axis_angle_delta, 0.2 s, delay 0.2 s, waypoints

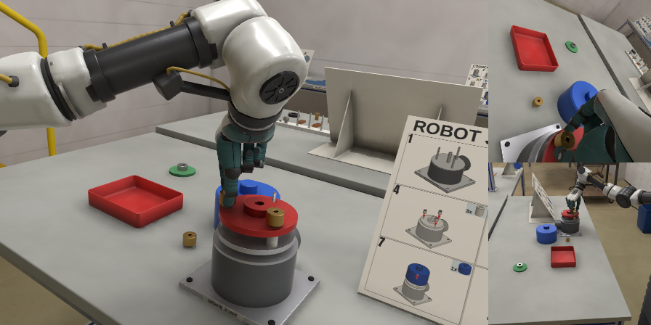R 496 -583 154, 1 0 -100, 69 72 0, 9, tips 17 29 124, 15 62 125, 7 45 62, -10 43 56, -22 42 51. Base. Camera 79 -900 387, 77 54 -33, 60 -80 8

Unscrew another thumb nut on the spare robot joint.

position: 0.0 0.0 -0.1; rotation: -0.08 0.19 -0.98 1.0; gripper: 1.5; thumb: 0.0 -0.5 0.0; index: 0.0 0.4 0.0; middle: 0.0 0.0 0.1; ring: 0.1 -0.1 0.1; little: 0.0 0.0 0.0
base: 0.0 0.0 0.0
